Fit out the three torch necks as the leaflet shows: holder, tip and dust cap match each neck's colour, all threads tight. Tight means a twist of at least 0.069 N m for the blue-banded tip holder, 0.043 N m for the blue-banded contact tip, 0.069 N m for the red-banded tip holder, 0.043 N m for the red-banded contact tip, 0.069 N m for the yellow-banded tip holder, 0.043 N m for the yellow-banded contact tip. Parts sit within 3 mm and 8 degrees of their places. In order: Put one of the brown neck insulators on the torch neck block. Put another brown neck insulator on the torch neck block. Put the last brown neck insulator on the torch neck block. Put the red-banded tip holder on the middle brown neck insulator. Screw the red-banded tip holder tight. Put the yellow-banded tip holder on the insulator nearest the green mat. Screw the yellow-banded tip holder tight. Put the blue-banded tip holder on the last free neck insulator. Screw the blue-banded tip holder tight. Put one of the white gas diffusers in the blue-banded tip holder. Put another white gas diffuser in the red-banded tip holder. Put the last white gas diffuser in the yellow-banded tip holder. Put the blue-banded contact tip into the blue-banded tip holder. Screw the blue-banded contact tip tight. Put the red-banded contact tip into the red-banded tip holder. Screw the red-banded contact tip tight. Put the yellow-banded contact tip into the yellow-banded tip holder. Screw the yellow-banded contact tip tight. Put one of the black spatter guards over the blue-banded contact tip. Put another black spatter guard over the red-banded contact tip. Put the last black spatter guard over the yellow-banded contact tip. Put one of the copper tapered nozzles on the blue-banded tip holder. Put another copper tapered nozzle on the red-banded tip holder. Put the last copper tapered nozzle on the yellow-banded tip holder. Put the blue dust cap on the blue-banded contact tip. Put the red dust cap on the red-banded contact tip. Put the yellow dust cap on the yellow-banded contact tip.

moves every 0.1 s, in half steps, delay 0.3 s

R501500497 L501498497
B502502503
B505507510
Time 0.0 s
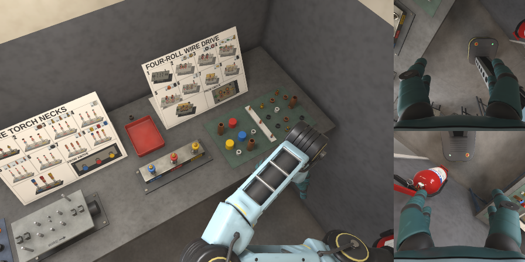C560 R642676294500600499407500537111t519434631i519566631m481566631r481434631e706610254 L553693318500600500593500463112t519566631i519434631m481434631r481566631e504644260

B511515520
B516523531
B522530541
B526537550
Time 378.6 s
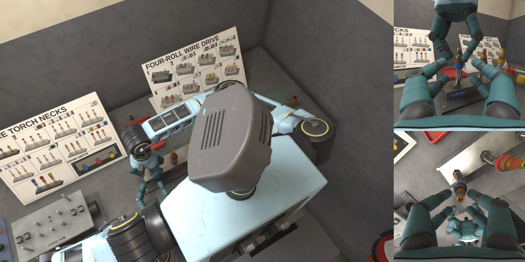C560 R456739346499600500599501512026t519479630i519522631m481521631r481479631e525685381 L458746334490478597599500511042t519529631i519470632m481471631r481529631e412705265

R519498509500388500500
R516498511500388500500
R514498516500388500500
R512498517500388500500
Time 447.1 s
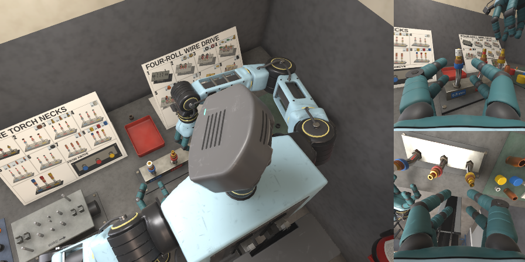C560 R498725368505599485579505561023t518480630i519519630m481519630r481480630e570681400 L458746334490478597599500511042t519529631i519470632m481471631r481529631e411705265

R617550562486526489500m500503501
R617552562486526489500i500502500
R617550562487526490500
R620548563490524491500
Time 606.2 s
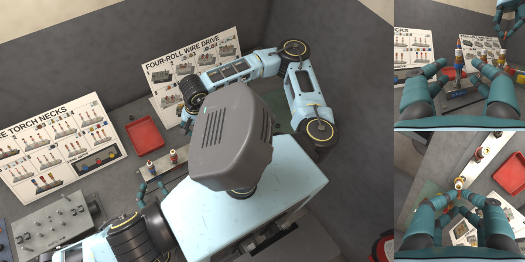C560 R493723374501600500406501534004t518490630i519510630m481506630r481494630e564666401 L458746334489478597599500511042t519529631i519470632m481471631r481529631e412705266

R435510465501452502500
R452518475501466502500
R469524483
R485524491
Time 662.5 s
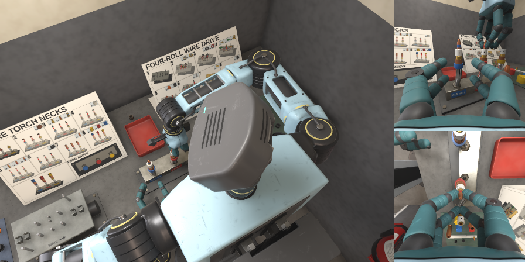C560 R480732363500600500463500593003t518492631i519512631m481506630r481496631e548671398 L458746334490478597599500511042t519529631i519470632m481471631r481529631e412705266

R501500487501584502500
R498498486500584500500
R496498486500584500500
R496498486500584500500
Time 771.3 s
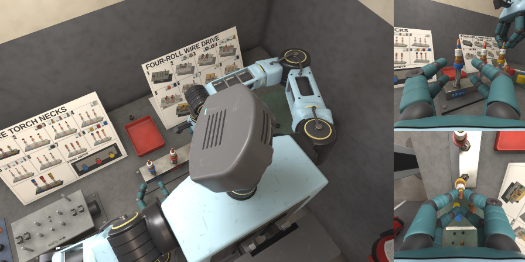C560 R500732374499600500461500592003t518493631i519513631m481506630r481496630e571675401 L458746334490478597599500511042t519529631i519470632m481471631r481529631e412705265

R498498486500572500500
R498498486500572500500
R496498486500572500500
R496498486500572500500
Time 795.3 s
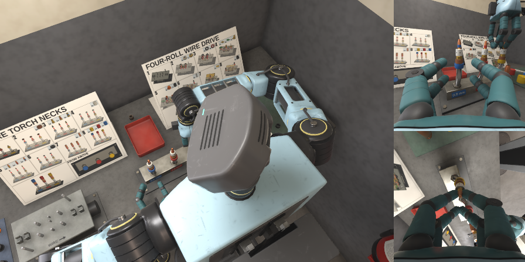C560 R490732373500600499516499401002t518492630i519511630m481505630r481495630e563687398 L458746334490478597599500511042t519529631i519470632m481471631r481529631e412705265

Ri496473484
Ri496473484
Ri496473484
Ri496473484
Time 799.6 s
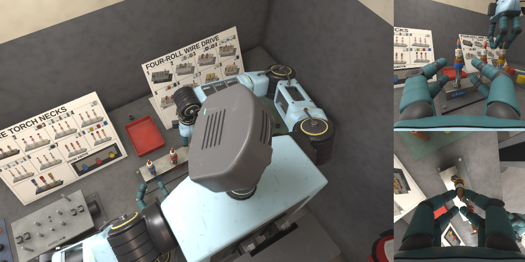C560 R491732373500600499514499401014t518486630i519517630m481511631r481489631e562687398 L458746334490478597599500511042t519529631i519470632m481471631r481529631e412705265

hold
hold
R505500496500484500500
R506500493500464500500
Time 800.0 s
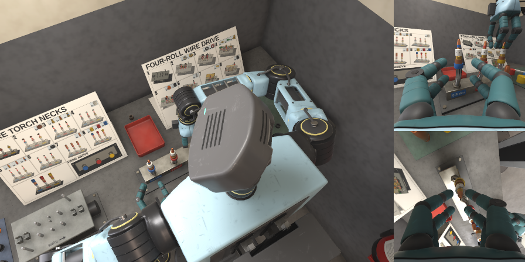C560 R490732373500600499514499401019t518482631i519518631m481517631r481483631e562687398 L458746334490478597599500511042t519529631i519470632m481471631r481529631e412705265

R508500488500436500500
R509498485500414500500
R511498484501400502500
R511498484501394502500
R513500485501392502500
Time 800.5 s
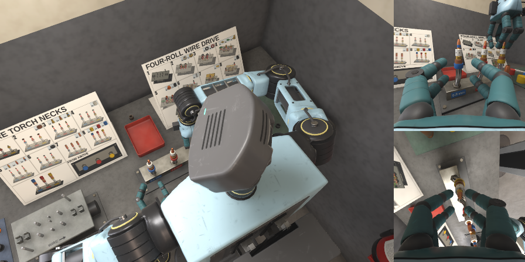C560 R491732372500600499535499406019t518482631i519518631m481517631r481483631e562686398 L458746334490478597599500511042t519529631i519470632m481471631r481529631e412705265

R517500488500392500500
R517500490500392500500
R518498492501396502500
R516500493501410502500
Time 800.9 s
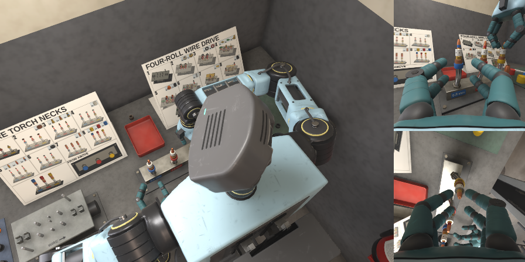C560 R492732369500600500581500441019t518482631i519518631m481517631r481483631e563684399 L458746334490478597599500511042t519529631i519470632m481471631r481529631e412705265

R513500494501428502500
R509500496500454500500
hold
hold
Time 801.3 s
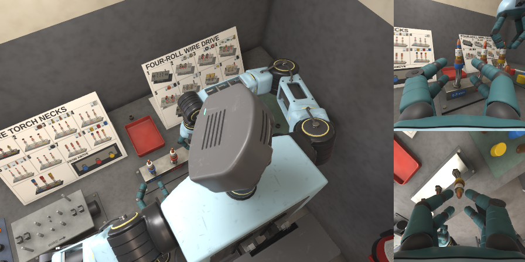C560 R495732368499600500600501493019t518482631i519518631m481517631r481483631e565682399 L458746334490478597599500511042t519529631i519470632m481471631r481529631e412705265

R502498499
hold
hold
R501498502
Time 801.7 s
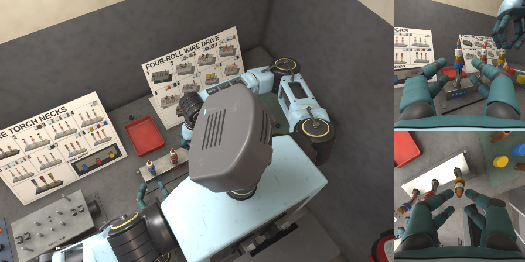C560 R495732368499600499600501508019t518482631i519518631m481517631r481483631e565682399 L458746334490478597599500511042t519529631i519470632m481471631r481529631e412705265

hold
R501498502
hold
hold
hold
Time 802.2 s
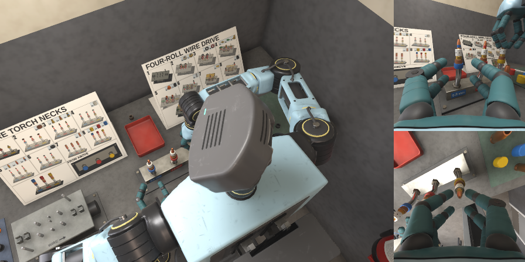C560 R495732368499600499600501508019t518482631i519518631m481517631r481483631e565682399 L458746334490478597599500511042t519529631i519470632m481471631r481529631e412705265

hold
Rt500505500i500495500m500496500r500504500
hold
Rt500505500i500495500m500496500r500504500
Rt500505500i500495500m500496500r500504500
Rt500505500i500495500m500496500r500504500
Rt500505500i500499500m500496500r500504500
Rt500500499m500496500r500504500
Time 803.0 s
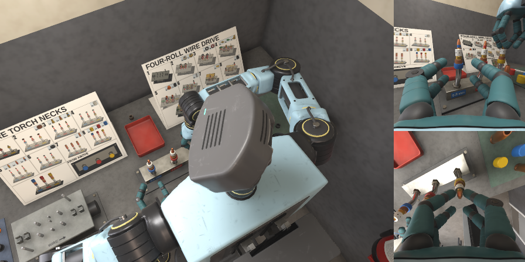C560 R495732368499600499600501508008t518488631i519513631m481513631r481487631e565682399 L458746334490478597599500511042t519529631i519470632m481471631r481529631e412705265

Rt500500499m500496500r500504500
R502500499m500496500r500504500
Rm500496500r500504500
Rt500504499i500492497m500496498r500504498
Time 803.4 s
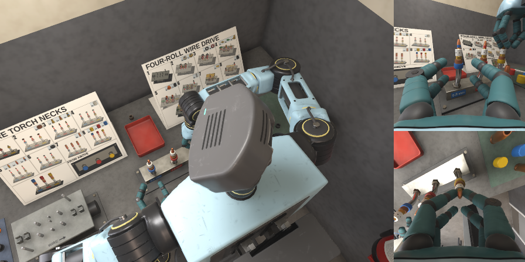C560 R495732368499600499600501508007t518490631i519513632m481509631r481491631e565682399 L458746334490478597599500511042t519529631i519470632m481471631r481529631e412705265

Rt500510495i500482492m500486492r500514492
Rt500516492i500474486m500478486r500523486
Rt500517491i500473484m500477485r500524485
Ri500473485
Rm500478486
hold
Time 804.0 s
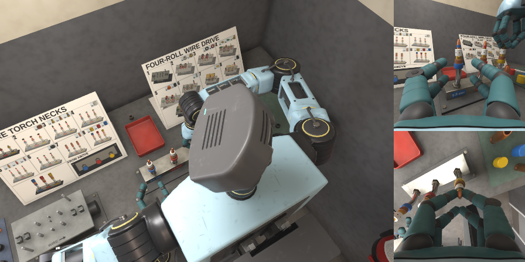C560 R495732368500600499600500508003t518491630i519511631m481505629r481495630e565682399 L458746334490478597599500511042t519529631i519470632m481471631r481529631e412705265

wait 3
R500498500500506500500
R497498499500520500500
R496498500500532500500
R496498500500538500500
R496498500500540500500
R496498500500540500500
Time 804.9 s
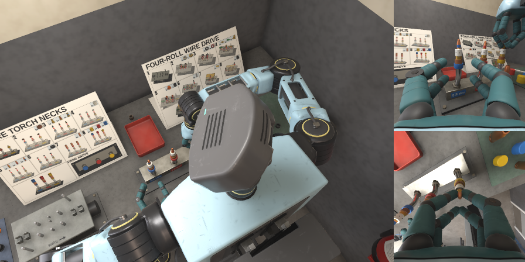C560 R495732368500600499600500500003t518491630i519511631m481505629r481495630e565682399 L458746334490478597599500511042t519529631i519470632m481471631r481529631e412705265

R494498501500542500500
R494498501500542500500
R495498502502542499500
R495498502502542499500
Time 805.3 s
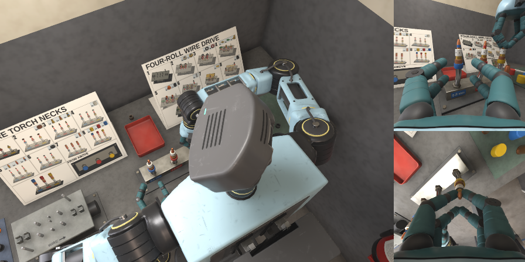C560 R494732369500600499597500477003t517491630i519511631m481505629r481495630e564683399 L458746334490478597599500511042t519529631i519470632m481471631r481529631e412705265

R495498502502542499500
R496498502501542502500
R496498502501542502500
R496498502500542500500
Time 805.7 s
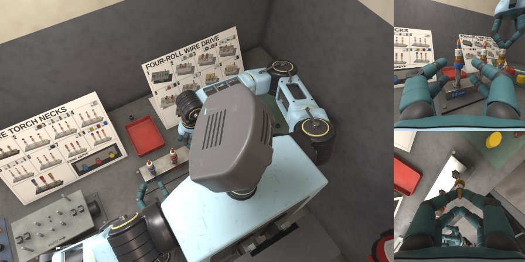C560 R493732369500600500588500453003t517492630i519511631m481505629r481495630e563684399 L458746334490478597599500511042t519529631i519470632m481471631r481529631e412705265

R496498502500540500500
R496498502500540500500
R503500497500490500500
hold
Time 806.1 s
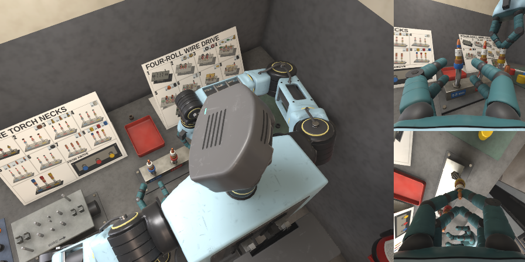C560 R492732370500600500577500436003t517492630i519511631m481505629r481495630e563684398 L458746334490478597599500511042t519529631i519470632m481471631r481529631e412705265

Rt502515493i499473485
Ri499473485
Ri499473485
Ri499473485
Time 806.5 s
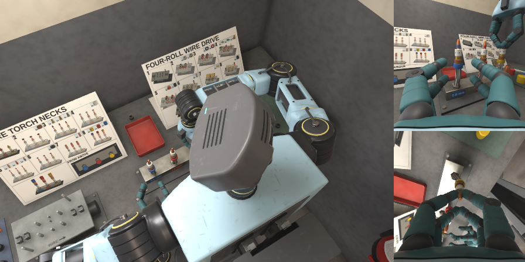C560 R492732370500600500578500438002t518492630i519511631m481505629r481495630e563684398 L458746334490478597599500511042t519529631i519470632m481471631r481529631e412705265

Ri499474485
Ri499474485
Ri499474485
Ri499474485
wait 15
Rt500512494i500478488m500482489r500519489
Rt500505498i500491496m500493496r500507496
Rt500499500i500501500m500501500r500499500
Rt500497500i500503500m500503500r500497500
Rt500495500i500505500m500504500r500495500
R501498497500500500500t500493500i500505499m500507500r500492500
Rt500494501i500504500m500507501
Rt500497501i500501500m500506501r500494501
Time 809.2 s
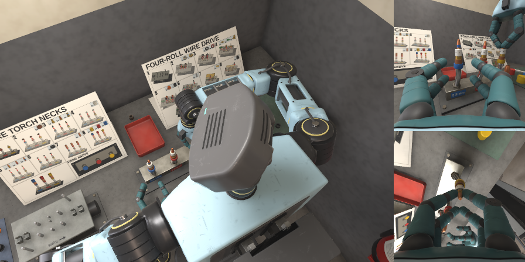C560 R492732370500600500579500439008t519489630i519513631m481508630r481492630e563684398 L458746334490478597599500511042t519529631i519470632m481471631r481529631e412705265

Rm500504501
hold
R501498497t500504500i500496500m500496500r500504500
Rt500505500i500495500m500496500
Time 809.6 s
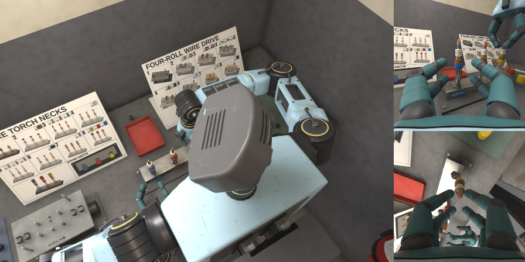C560 R492732370500600499579500439017t519483631i519517631m481515631r481485631e563684398 L458746334490478597599500511042t519529631i519470632m481471631r481529631e412705265

Rt500505500i500495500m500496500
Rt500505500i500495500m500496500r500504500
Rt500505500i500500499m500496500r500504500
Rt500505500i500500499m500496500r500504500
Rt500500499m500496500r500504500
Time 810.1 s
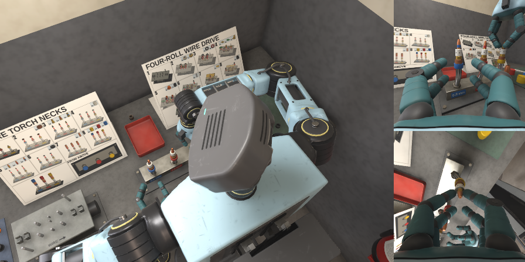C560 R492732369500600499579500439009t519488631i519513631m481512631r481488631e563684398 L458746334490478597599500511042t519529631i519470632m481471631r481529631e412705265

Rt500499499m500496500r500504500
Rt500502499m500499500r500501500
Rt500509497i500490496m500491496r500509496
Rt500515494i500480491m500482490r500518490
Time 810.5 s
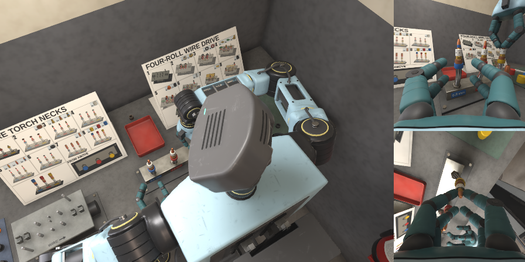C560 R492732370500600499579500439008t519490631i519514631m481507631r481493631e562684398 L458746334490478597599500511042t519529631i519470632m481471631r481529631e412705265

Rt500519490i500474486m500475484r500524484
Rt500518491m500477485r500523485
hold
Rr500522486
hold
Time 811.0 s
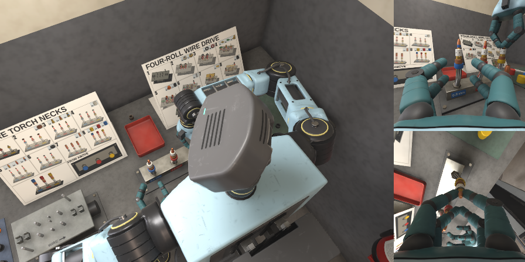C560 R492732370500600499579500439003t519493630i519512630m481505630r481495630e563684398 L458746334490478597599500511042t519529631i519470632m481471631r481529631e412705265

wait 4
R502498499500508500500t500520489i500471483m500474482r500526482
R503500501500516500500t500524485i500465477m500468476r500531476
R503500501500522500500t500525485i500464476m500467475r500532475
R501498502500524500500
R501498502500526500500m500467474r500532475
R502498504500526500500
R502498504500526500500
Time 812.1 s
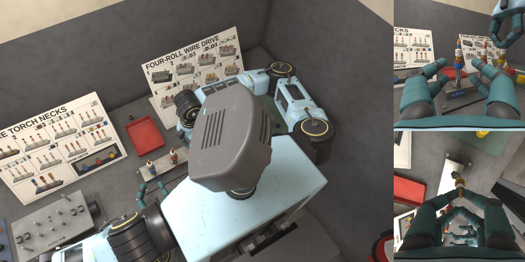C560 R492732370500600499574500433002t519493630i519512630m481505630r481495629e562685398 L458746334490478597599500511042t519529631i519470632m481471631r481529631e412705265

R502498504500526500500
R502498504500524500500
R502498504500524500500
R503498501
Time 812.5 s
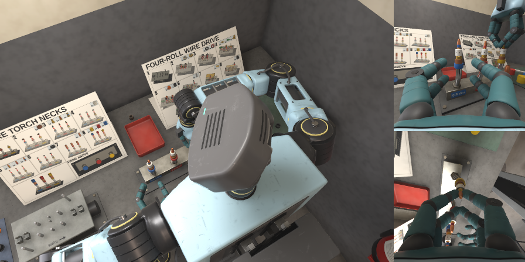C560 R491732371500600499564499423002t518493630i519512630m481505630r481495629e562685398 L458746334490478597599500511042t519529631i519470632m481471631r481529631e412705265

hold
hold
hold
hold
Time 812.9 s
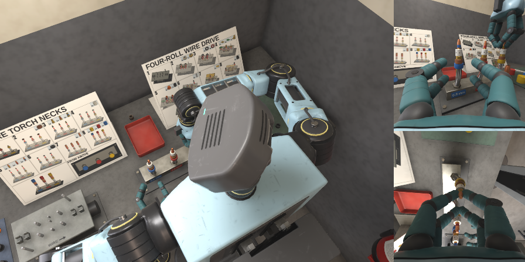C560 R491732371500600499554499416002t518493630i519512630m481505630r481495629e562686398 L458746334490478597599500511042t519529631i519470632m481471631r481529631e412705265

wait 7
Ri499464475
hold
Ri499464475
Ri499464475
Ri499464475
Ri499464475
Ri498464475
Ri498464475
Rt502524485i498464475
Ri498464475
Ri498464475
Ri498464475
Rt501523486i498466477m500469476r500531477
Rt500512494i499482491m500483490r500516490
Rt500499500i500501500m500501500r500499500
Rt500498500i500502500m500502500r500498500
Rt501496500i500504500m500504500r500496500
Rt501492500i500508500m500509500r500492500
Rt501491500i500508500m500509500r500491500
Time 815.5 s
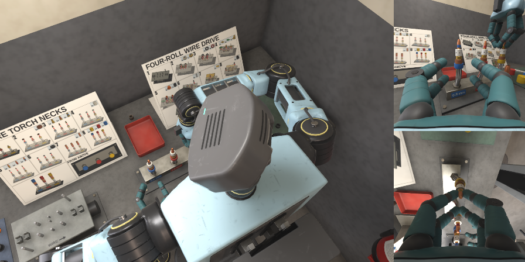C560 R491732371500600499554499416006t518491631i519514631m481507630r481493630e562685398 L458746334490478597599500511042t519529631i519470632m481471631r481529631e412705265

Rt500494500i500503500m500508501r500493501
Ri500498500r500495501
hold
hold
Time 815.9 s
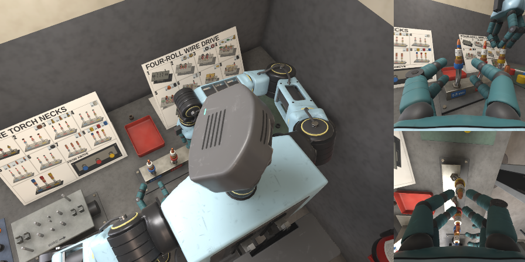C560 R491732371500600499554499416022t519482631i519521631m481515630r481485630e562685398 L458746334490478597599500511042t519529631i519470632m481471631r481529631e412705265

R502492499
R502482499
R502464499
R507450501
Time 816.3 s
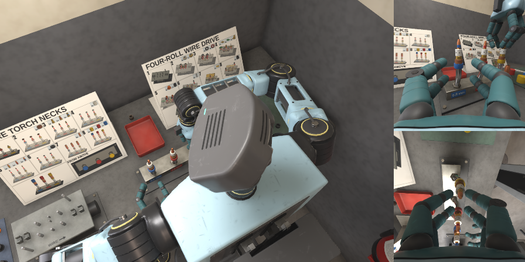C560 R491731371500600499554499416019t518482631i519517631m481517631r481483631e562685398 L458746334490478597599500511042t519529631i519470632m481471631r481529631e412705265

R523438507503486501500e516454512
R545436517503470501500i500501500m500501500r500499500e542444516
R576454528500456500500e578452514
R601478536499450498500t500499500i500502500m500502500r500498500
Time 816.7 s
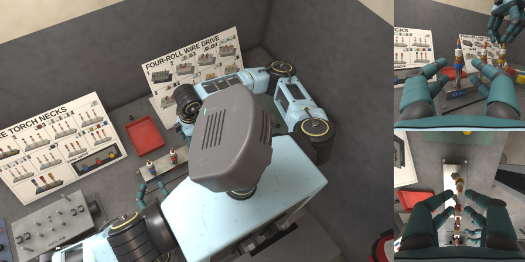C560 R492725371500600499555500416019t518482631i519517631m481517631r481483631e563682399 L458746334490478597599500511042t519529631i519470632m481471631r481529631e412705265

R617504542499450498500m500502500
R622522544499448498500t500498500i500502500m500503500r500498500
R624534544500448500500m500502500
R621540543500448500500t500497500i500503500m500502500r500498500
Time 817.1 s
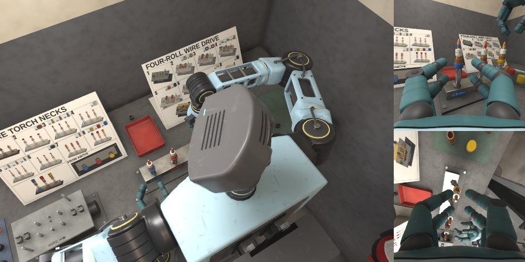C560 R505720377499600500574500433021t518481631i519519631m481518631r481481631e578676400 L458746334490478597599500511042t519529631i519470632m481471631r481529631e411705265

R621542543501450497500m500502500r500498500
R620542543501450497500t500497500i500503500m500502500r500497500
R620544543501450497500m500502500r500498500
R621546543502448499500m500502500r500498500
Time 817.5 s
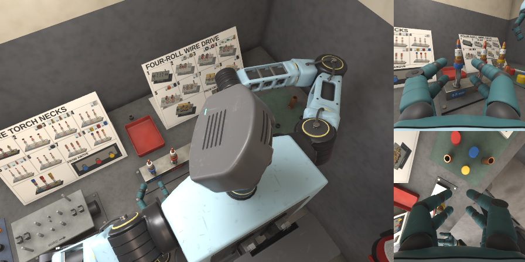C560 R525726384499600500590501456026t518479631i519521631m481521631r481479631e601675393 L458746334490478597599500511042t519529631i519470632m481471631r481529631e411705265

R622548544502448499500
R622548544502448499500
R620546545502450499500
R620546545502450499500
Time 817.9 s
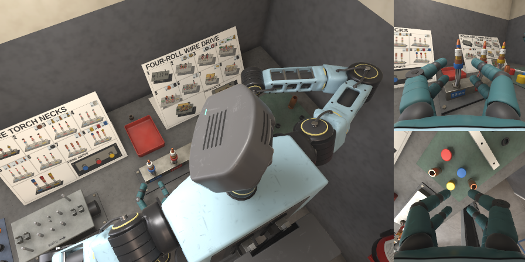C560 R546734392499600500599501487030t518477631i519523631m481523631r481477631e619671380 L458746334490478597599500511042t519529631i519470632m481471631r481529631e411705265

R620544545502450499500
R620546545502448499500
R618546544502448499500
R611552543502448499500
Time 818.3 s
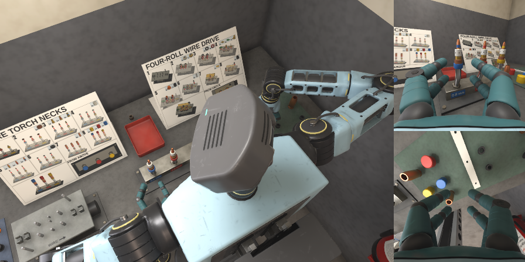C560 R565742400499600500599501515030t518477631i519523631m481523631r481477631e629664367 L458746334490478597599500511042t519529631i519470632m481471631r481529631e411705265

R586568532502448499500
R557582521502452499500
R528586509502464499500
R512578503
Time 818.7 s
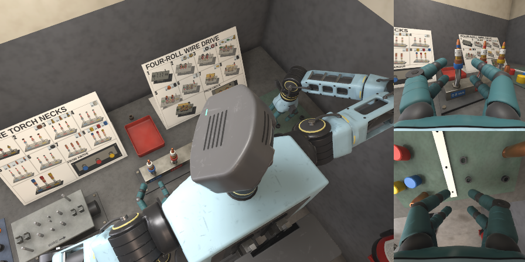C560 R582751406499600500591501542030t518477631i519523631m481523631r481477631e632660361 L458746334490478597599500511042t519529631i519470632m481471631r481529631e411705265

R502562499
R499544498
hold
R498510496
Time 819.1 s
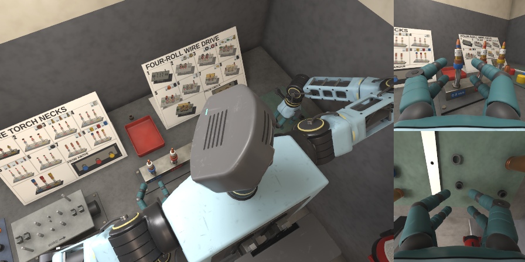C560 R585763407499600500585501553030t518477631i519523631m481523631r481477631e630663365 L458746334490478597599500511042t519529631i519470632m481471631r481529631e411705265

R499502498
hold
hold
hold
